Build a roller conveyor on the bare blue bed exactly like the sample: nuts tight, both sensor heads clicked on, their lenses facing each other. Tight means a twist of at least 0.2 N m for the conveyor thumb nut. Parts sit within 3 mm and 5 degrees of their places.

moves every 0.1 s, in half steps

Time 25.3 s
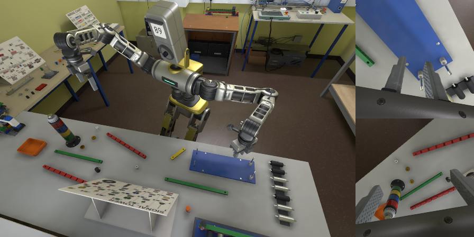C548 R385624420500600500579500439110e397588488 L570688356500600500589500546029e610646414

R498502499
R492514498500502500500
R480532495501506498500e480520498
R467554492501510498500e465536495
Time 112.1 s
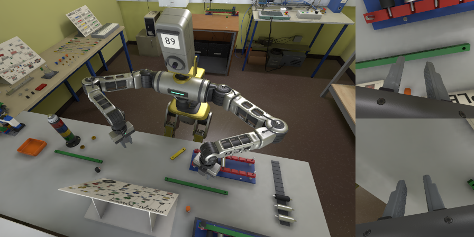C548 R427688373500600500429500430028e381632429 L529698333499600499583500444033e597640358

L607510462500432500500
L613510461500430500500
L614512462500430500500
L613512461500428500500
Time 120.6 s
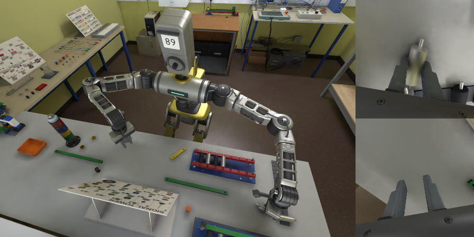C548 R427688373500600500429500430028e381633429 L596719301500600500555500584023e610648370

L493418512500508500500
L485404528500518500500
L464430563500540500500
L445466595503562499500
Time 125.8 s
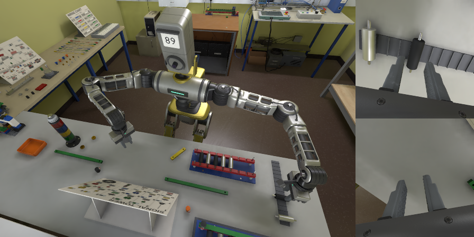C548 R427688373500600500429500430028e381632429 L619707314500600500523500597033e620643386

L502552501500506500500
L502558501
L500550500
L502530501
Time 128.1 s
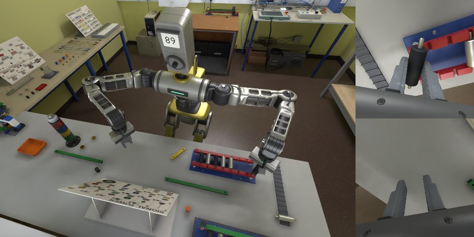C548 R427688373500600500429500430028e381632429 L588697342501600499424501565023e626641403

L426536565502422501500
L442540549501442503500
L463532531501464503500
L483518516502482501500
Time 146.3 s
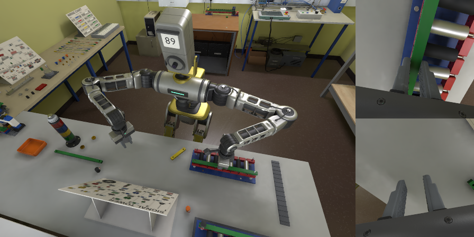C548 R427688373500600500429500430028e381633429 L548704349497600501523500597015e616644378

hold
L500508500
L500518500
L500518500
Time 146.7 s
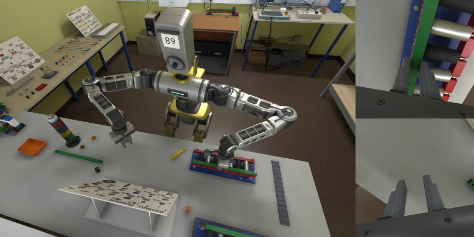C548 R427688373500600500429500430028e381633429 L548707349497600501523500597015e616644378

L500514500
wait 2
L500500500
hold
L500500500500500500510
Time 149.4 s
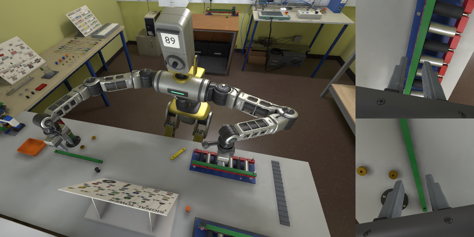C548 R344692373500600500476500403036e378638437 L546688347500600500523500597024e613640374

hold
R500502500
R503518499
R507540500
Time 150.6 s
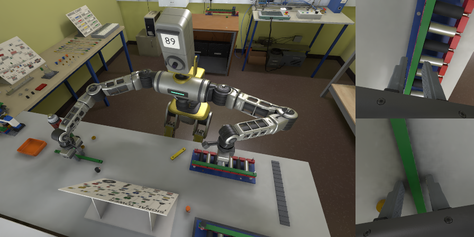C548 R347721373500600500476500403036e378648436 L546688347500600500523500597024e613641374

hold
hold
R500498500500502500464
hold
hold
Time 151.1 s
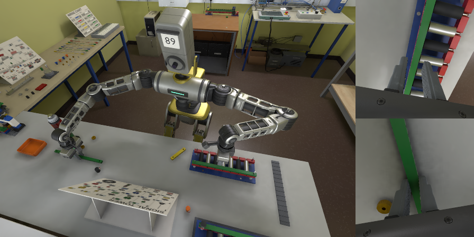C548 R347720373500600500475500403015e378648436 L546688347500600500523500597024e613641374

hold
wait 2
R500480500
R501454498
R507424497
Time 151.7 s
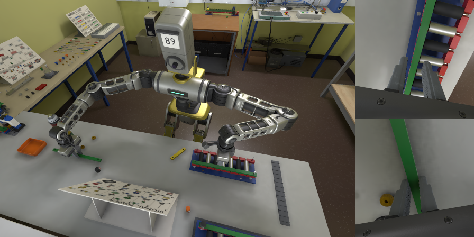C548 R347714373500600500475500403015e378646437 L546688347500600500523500597024e613641374

R519406495
R557428488
R594462480
R613484475
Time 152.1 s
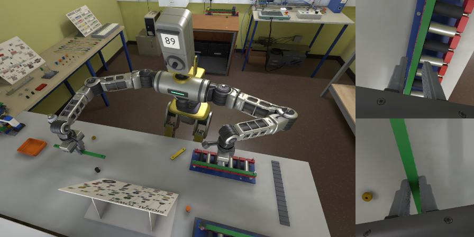C548 R362700370499600500475500403015e377641440 L546688347500600500523500597024e613641374

R619490474
R619494474e506488478
R619494474
R619494474
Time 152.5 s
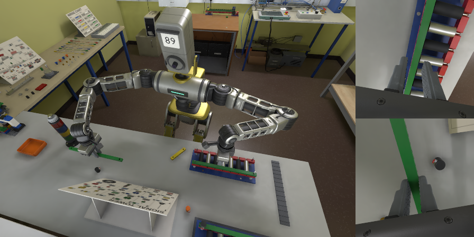C548 R388699364499600500475500403015e378639436 L546688347500600500523500597024e613641374

R619494474
R617494473
R617494473
R617494473
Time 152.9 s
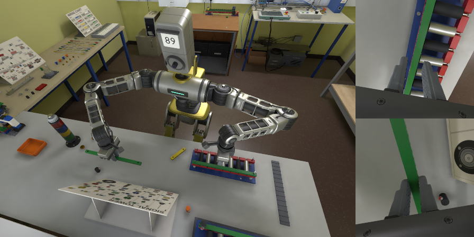C548 R415698358500600500475500403015e383638425 L546688347500600500523500597024e613641374

R616494474e540488433
R616492474
R617492473
R619494474
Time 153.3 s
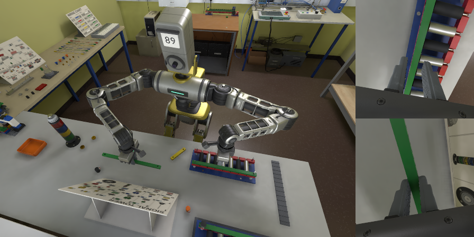C548 R441696352499600500475500403015e393636409 L546688347500600500523500597024e613640374

R616494474
R613494475
R605494477
R581494481
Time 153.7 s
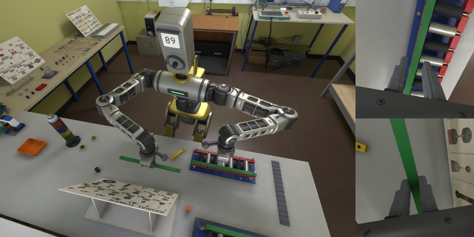C548 R465695347499600500475500403015e410636396 L546688347500600500523500597024e613640374

R554496488
R525498494
R507498497
hold
hold
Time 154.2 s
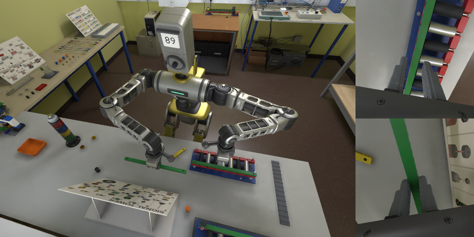C548 R470695345500600500475500403015e415636392 L546688347500600500523500597024e613640374

B500500501
B496500510
B489500526
R503498502 L502498504 B482499543
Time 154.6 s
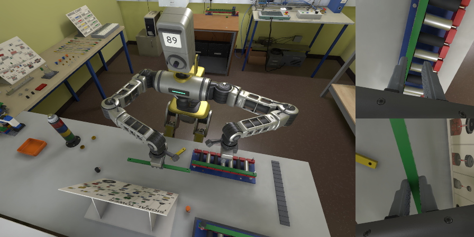C548 R476695346500600500481500402015e418636391 L552688352500600500518500598024e616640379

R503498502500498500500 L504498505 B477499555
R502498501 B475499560
B475499558
B479499550
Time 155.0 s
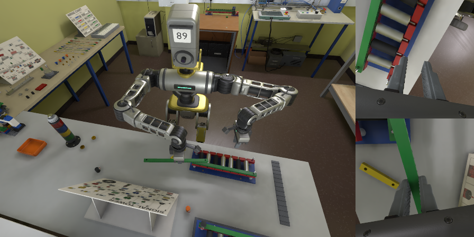C548 R497695353500600500497500400015e433636387 L570688371500600500502500600024e630640411

B485499537
B492499519
L498502496 B498500510
R497500498 B500500518
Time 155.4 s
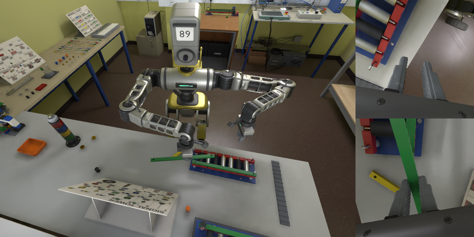C548 R506695356500600500506500400015e439636385 L578688380500600499494501600024e634640425

R500500500 B499500536
L503500502 B498500551
B497500560
B496500561
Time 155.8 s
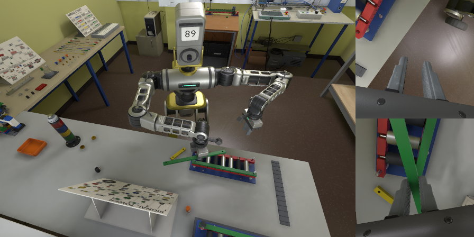C548 R521695358500600500519500402015e452636377 L589688391500600500480500598024e639640443

B497500554
L499498502 B498500542
B499500525
L498500499
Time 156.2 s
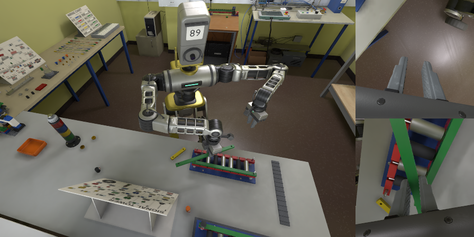C548 R536695361500600500532500405015e464636371 L598688404500600499467500595024e641640462

R498500499
L499500497
hold
R500498500
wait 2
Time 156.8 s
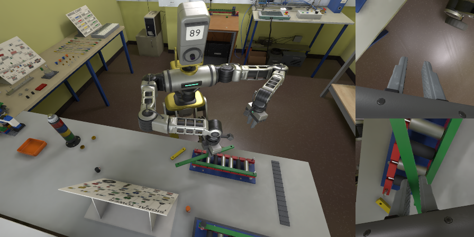C548 R535695361500600500532500405015e464636371 L598688403500600500468500595024e641640461

R515500502500508500500 L519500504
R535500507500520500500 L540500508
R560500513500534500500 L564500513
R580500515500544500500 L580500515
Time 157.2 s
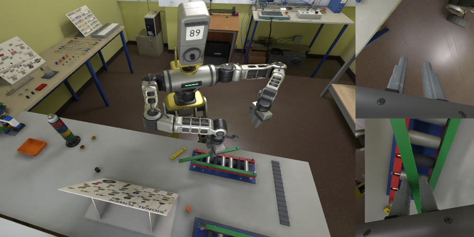C548 R542695362500600501517501402015e471636372 L606688405500600500468500595024e641641468

R587500518500550500500 L571500515
R583500517498548499500 L549500508
R563500512498538499500 L524500503
R543500507498524499500
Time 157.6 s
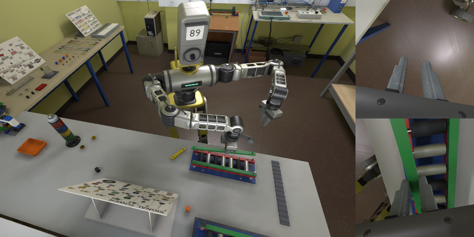C548 R560695366500600500483500402015e489637378 L618688407500600500468500595024e640641475

R521500504500512500500 L500500500
hold
hold
hold
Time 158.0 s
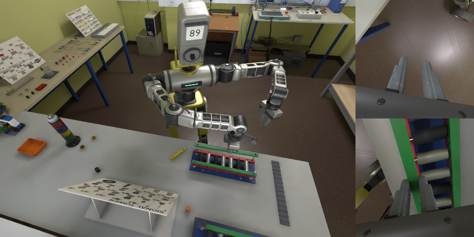C548 R562695366500600500477500403015e492637379 L618688407500600500468500595024e640641475

R500508500
R502516501500502500500
hold
R500502500
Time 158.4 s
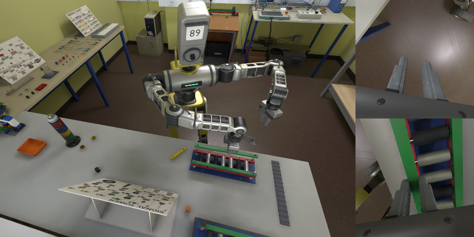C548 R563698366500600500477500403015e492639379 L618688407500600500468500595024e640641475

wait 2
R498500499
R498502499
R500506500
R500508500
R500510500
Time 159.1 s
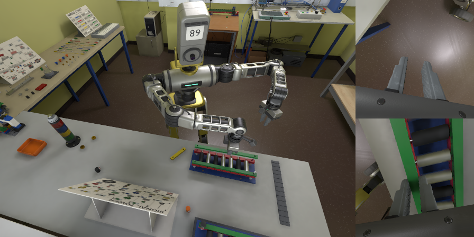C548 R563699366500600500477500403015e492639379 L618688407500600500468500595024e640641475

R500508500
R500504500
hold
hold
hold
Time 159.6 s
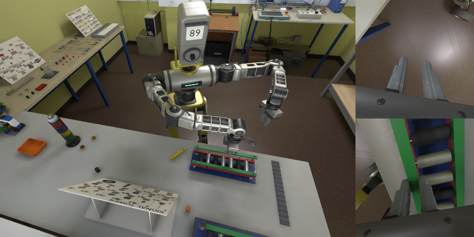C548 R563700366500600500477500403015e492640379 L618688407500600500468500595024e640641475

R500504500
R500508500
R500510500
R502510501
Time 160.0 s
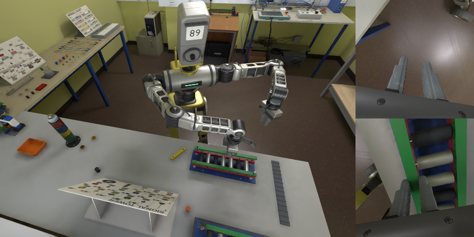C548 R563702366500600500477500403015e492641379 L618688407500600500468500595024e640641475

R500510500
R500508500
hold
hold
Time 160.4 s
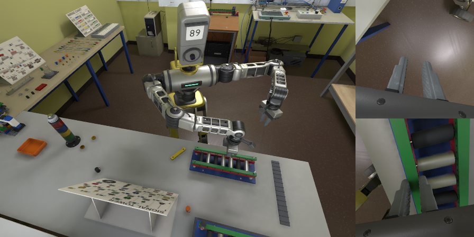C548 R563704366500600500477500403015e492642379 L618688407500600500468500595024e640641475

R500508500
R500518500
R500520500
R500514500
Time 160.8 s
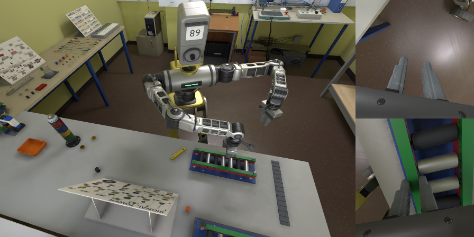C548 R563707366500600500477500403015e492644380 L618688407500600500468500595024e640641475

R500506500
hold
hold
R499500502498500499510
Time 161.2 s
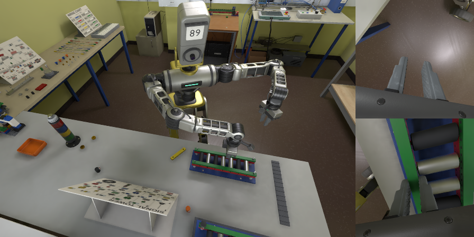C548 R563708366500600500477500403015e493644380 L618688407500600500468500595024e640641475

R499500502498500499509
hold
hold
R498490499
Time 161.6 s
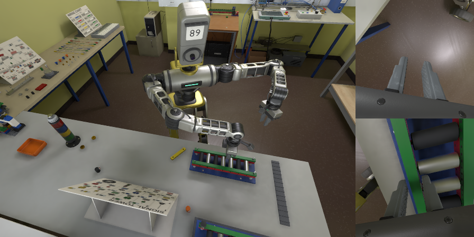C548 R563708366500600500477500403024e492644379 L618688407500600500468500595024e640641475

R493472500
R467462504 L489502498
R430466507 L469504493500498500500
R402474508 L441506485500494500514
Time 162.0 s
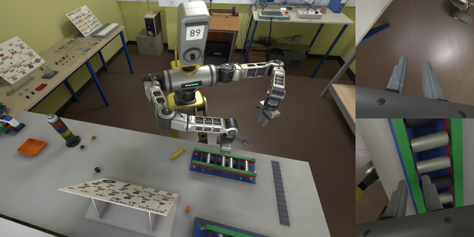C548 R552700367500600499477499403024e483639375 L613689406500600499466500594027e640641473

R388482512 L413510478500492500500
R384486514 L396512475500490500500
R381490515e435494491 L387514474500490500500e492496397
R382490513e384488502 L384514472500490500500e485494386
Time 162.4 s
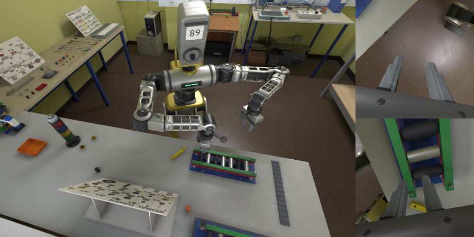C548 R527697370500600499477499403024e458636371 L589691400500600500460500592038e640641455

R380490514 L384514472500490500500e469498378
R380490514 L384514472500490500500e457504378
R382488513 L384514472499490502500e445506383
R382490513 L384516472501490503500e433506387
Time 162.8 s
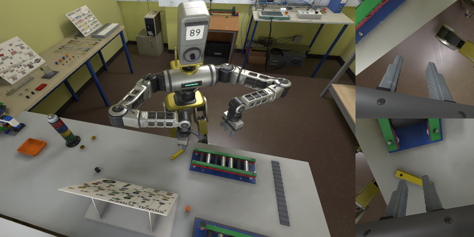C548 R500695373501600499477499403024e431634376 L563695394500600500453500588038e630641428

R381490515 L384514472499490502500e421504394
R381490515 L384514472500488500500e412502402
R382490513 L383514474500490500500e403504413
R381490512 L384514472499490502500e399512427
